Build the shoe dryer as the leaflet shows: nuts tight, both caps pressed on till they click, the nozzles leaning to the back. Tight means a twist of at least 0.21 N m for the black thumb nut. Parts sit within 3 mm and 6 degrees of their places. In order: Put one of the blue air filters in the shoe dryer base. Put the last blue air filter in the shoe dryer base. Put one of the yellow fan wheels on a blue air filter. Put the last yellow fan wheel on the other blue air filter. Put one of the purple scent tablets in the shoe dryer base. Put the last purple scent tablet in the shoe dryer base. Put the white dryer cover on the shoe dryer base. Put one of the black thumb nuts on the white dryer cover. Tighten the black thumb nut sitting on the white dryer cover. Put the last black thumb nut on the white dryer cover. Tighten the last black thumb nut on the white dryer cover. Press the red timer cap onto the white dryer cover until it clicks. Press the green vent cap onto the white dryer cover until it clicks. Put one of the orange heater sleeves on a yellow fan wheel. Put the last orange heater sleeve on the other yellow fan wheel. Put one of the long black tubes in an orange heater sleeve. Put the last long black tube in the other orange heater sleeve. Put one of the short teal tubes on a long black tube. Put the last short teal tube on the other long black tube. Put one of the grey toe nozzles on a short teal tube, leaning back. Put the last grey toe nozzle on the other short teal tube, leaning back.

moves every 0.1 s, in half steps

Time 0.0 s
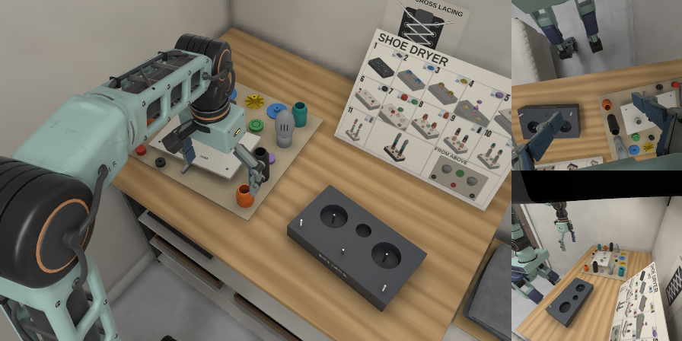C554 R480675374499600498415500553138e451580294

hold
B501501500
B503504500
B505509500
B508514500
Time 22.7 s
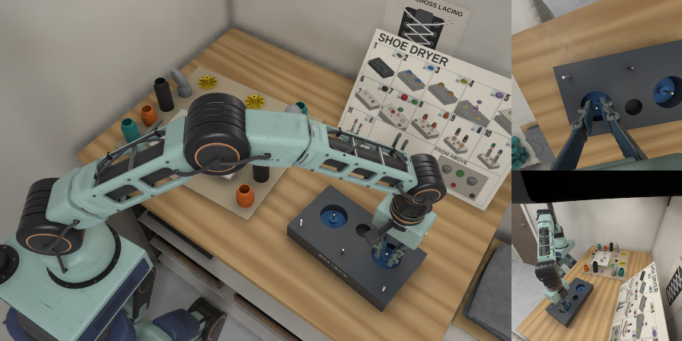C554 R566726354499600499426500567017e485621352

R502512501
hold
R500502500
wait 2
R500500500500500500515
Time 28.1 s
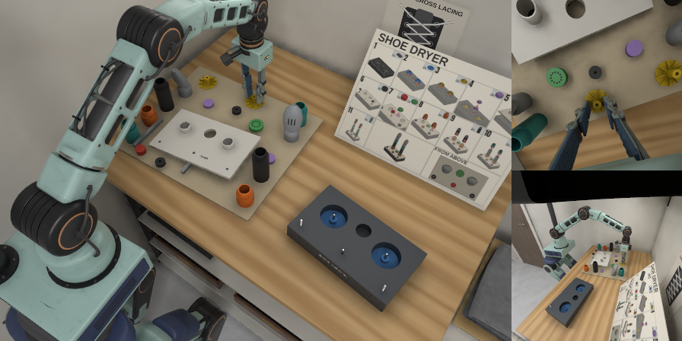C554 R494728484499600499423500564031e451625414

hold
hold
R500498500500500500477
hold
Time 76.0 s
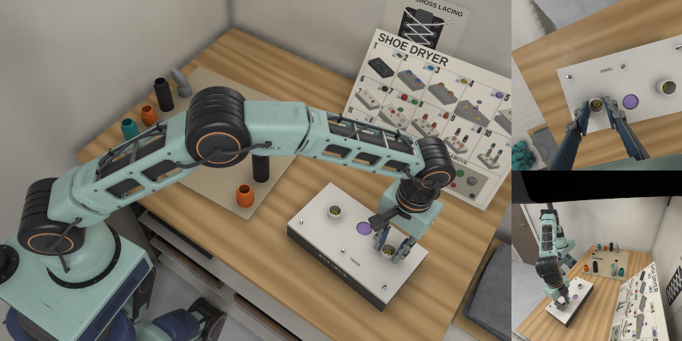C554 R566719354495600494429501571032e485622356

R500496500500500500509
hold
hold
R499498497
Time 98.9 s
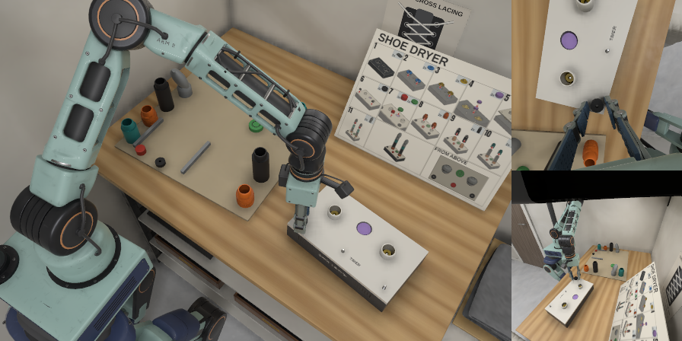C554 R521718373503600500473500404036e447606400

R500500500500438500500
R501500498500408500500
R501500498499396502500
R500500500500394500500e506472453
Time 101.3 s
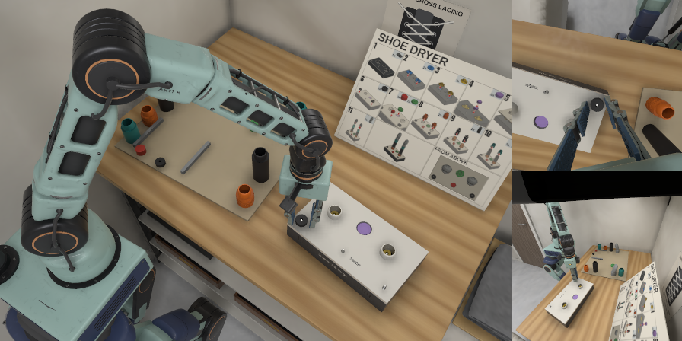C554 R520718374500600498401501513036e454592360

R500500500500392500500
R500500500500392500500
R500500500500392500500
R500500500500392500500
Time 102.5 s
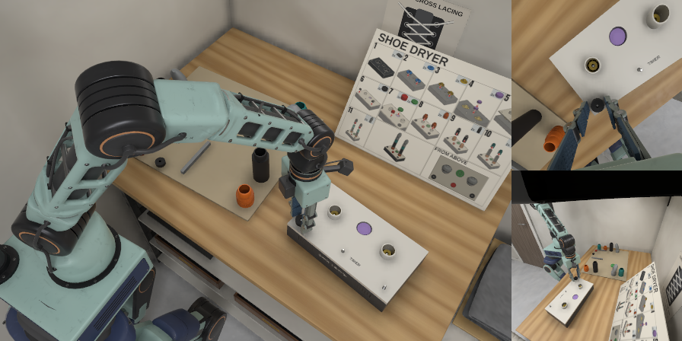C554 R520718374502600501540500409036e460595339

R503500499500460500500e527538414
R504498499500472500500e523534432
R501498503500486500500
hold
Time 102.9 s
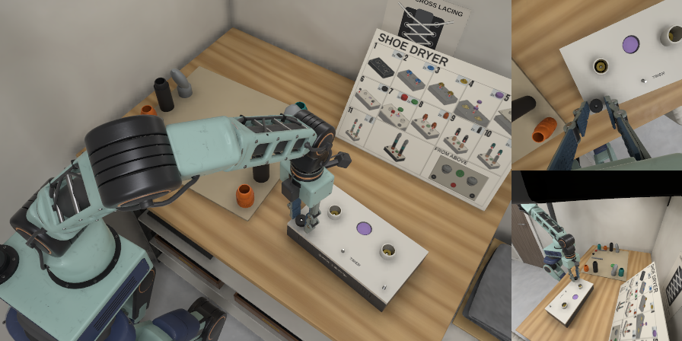C554 R521717373502600501560499420036e464601325

hold
R500502500502500501480
hold
hold
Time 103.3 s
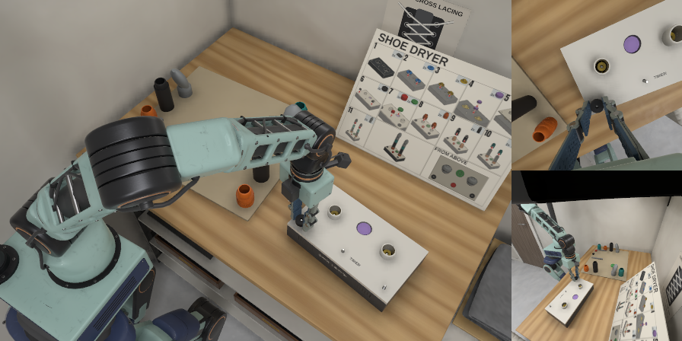C554 R521718373502600502560500420027e464602325

hold
hold
hold
R500498500500512500500e501506492
R498498499500530500500e502506488
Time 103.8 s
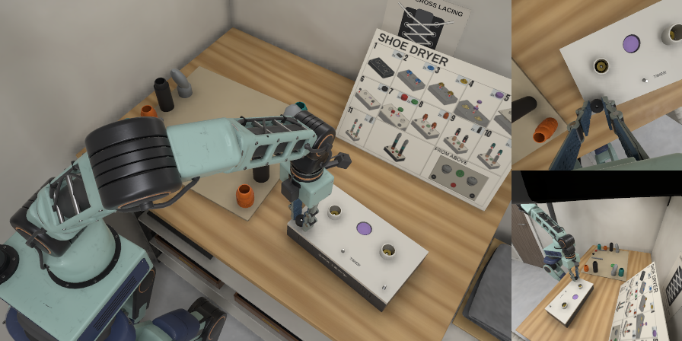C554 R521718373502600501557500418026e464602324

R498498499500562500500
R498498499500592500500
R498498499500604500500
R497498501500608500500
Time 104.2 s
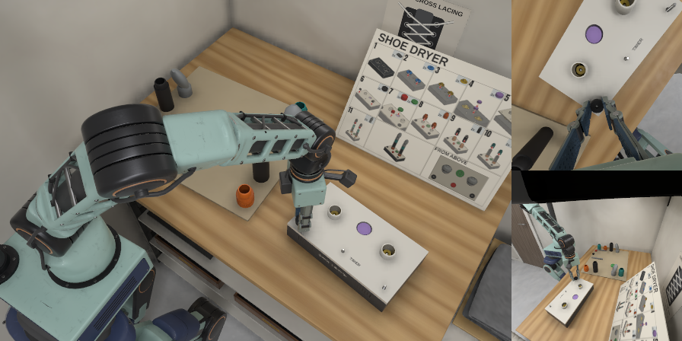C554 R521718373502600501499501400026e462599329

R497498501500608500500
R497498501499610502500
R497498501499608502500
R497498501500608500500
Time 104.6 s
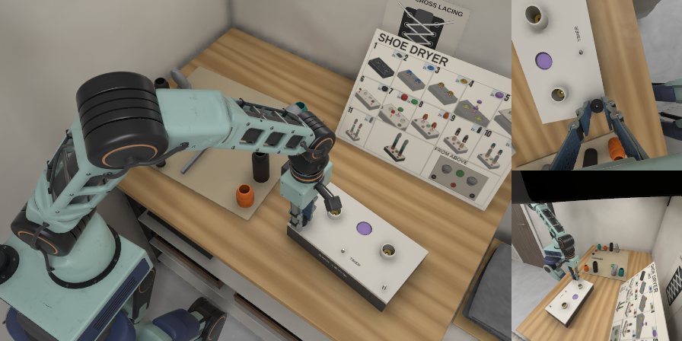C554 R521718373501600499425501433026e460596337

R499498502500606500500
R499498504500608500500
R499496504500610500500
R499496504500608500500
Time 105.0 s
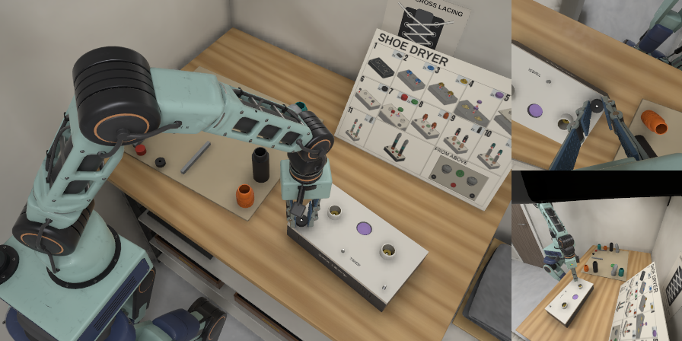C554 R520718373500600498400501510026e458593344

R501496504500606500500
R501496504500608500500
R501496504500608500500
R503496503500606500500e495498520
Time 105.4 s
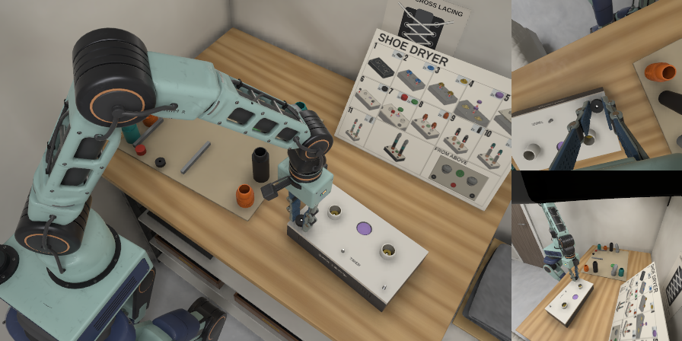C554 R520718374499600498439501579026e456592351

R503496503500608500500
R503496503501608498500
R504496501501608498500
R504496501501606498500
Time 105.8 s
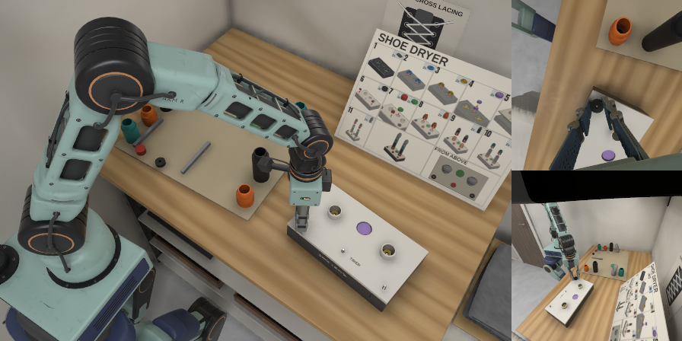C554 R520718374498600500517501598026e455592356

R504496501501608498500
R504496499501608498500
R504496499501608498500
R503496499501608498500
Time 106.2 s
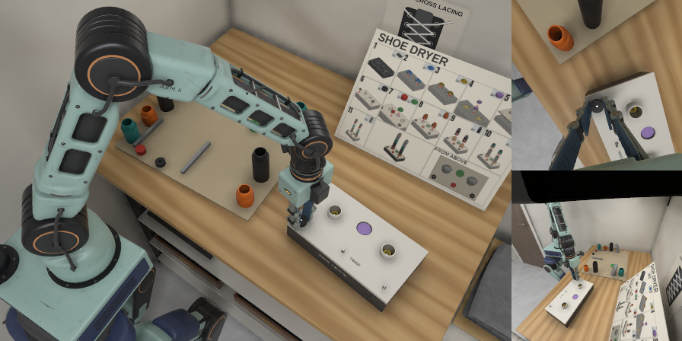C554 R521718374498600502584501554026e454592362

R503496499499608497500e492500518
R503496499499608497500
R503496499501608498500
R501496498500608500500
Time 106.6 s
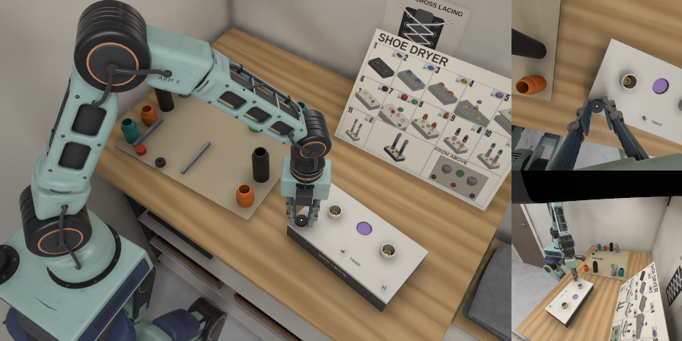C554 R521718374500600502599500485026e453593367

R501496498500608500500
R501496498498608499500
R499496497498608499500
R498496499500606500500
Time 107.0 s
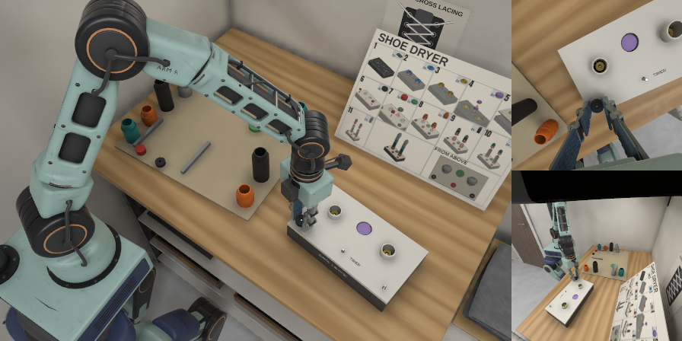C554 R521718373502600501548500412026e451594373

R498496499500588500500
R498496499499566502500e491512545
R496498499499560502500e487528580
R496496499497554501500e482546602
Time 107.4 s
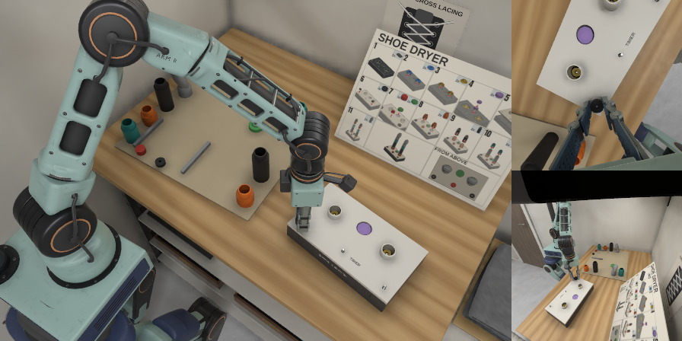C554 R521718373502600501497501400026e450597384

R497496501497540501500e483552598
R499494502498524499514e488544572
R499494502498512499510
hold
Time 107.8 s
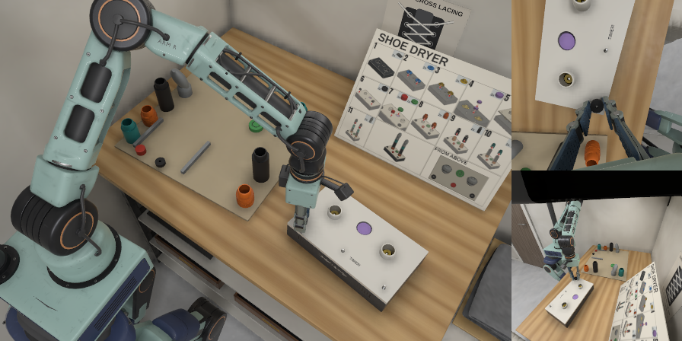C554 R521718373502600500470501405033e448606399

hold
hold
hold
hold
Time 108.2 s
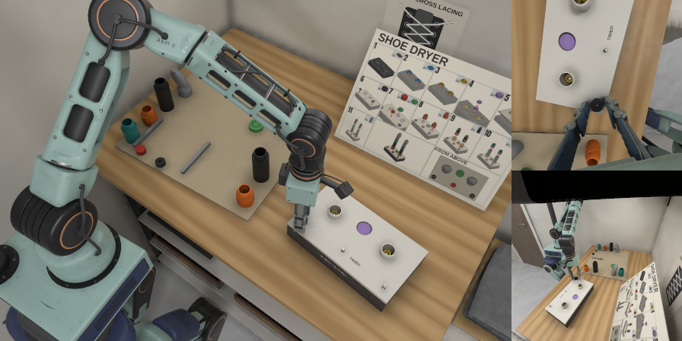C554 R521717374502600500470500405036e447606399

R498502499500488500500e499508510
R498502499500472500500e500510513
R500502500500438500500
R503500499500408500500
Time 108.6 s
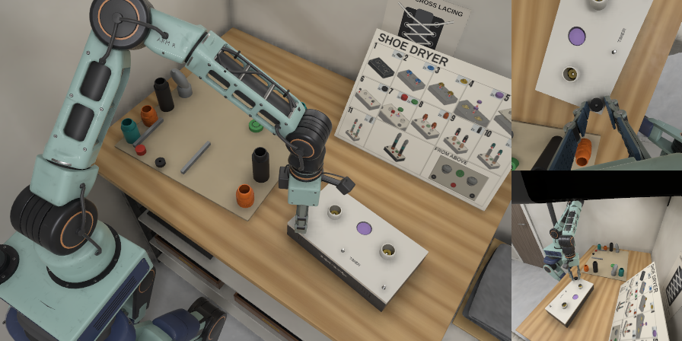C554 R520718373502600500494500400036e448606399

R501498498500394500500
R500498500500392500500
R499500502500392500500
R499500502500392500500
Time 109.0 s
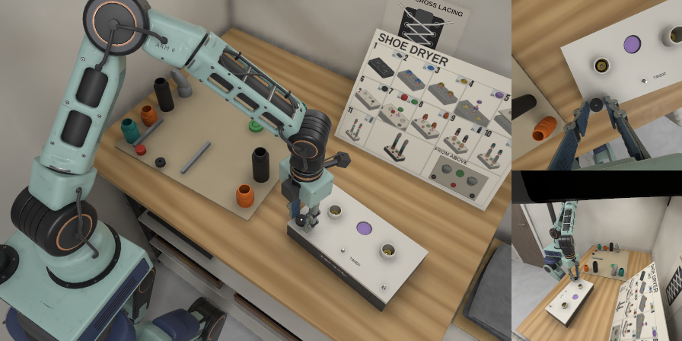C554 R521718373502600501561500421036e449600391

R500500500500392500500
R501500498500392500500
R500500500500392500500
R497498501500394500500
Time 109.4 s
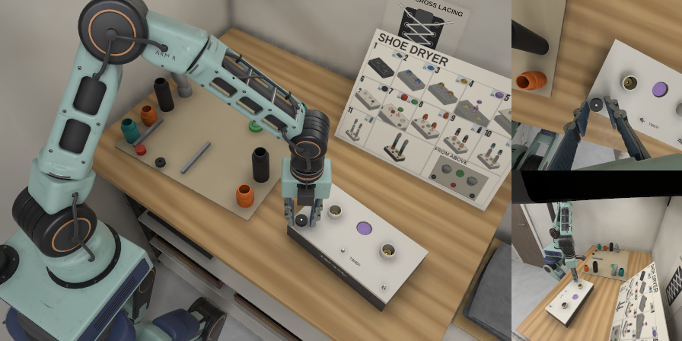C554 R521718374500600502600500502036e450597382

R500498500500394500500
R501498498500392500500
R500500500500392500500
R500500500500394500500
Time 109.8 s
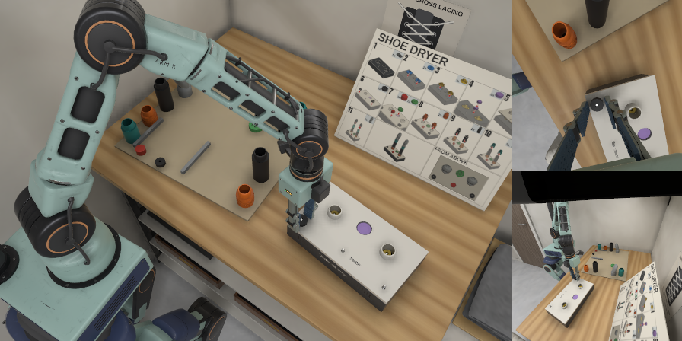C554 R521717374499600501566500575036e451594375

R500500500500394500500
R500500500500394500500
R500500500500392500500
R500500500500394500500
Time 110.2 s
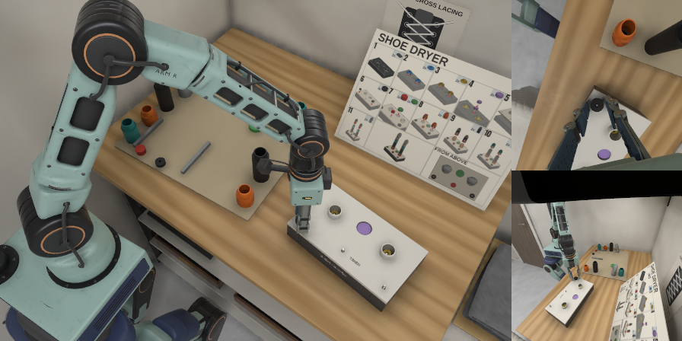C554 R521718374499600500500500600036e452593369

R502500501500392500500
R500500500499392502500
R500500500500394500500
R500500500500392500500
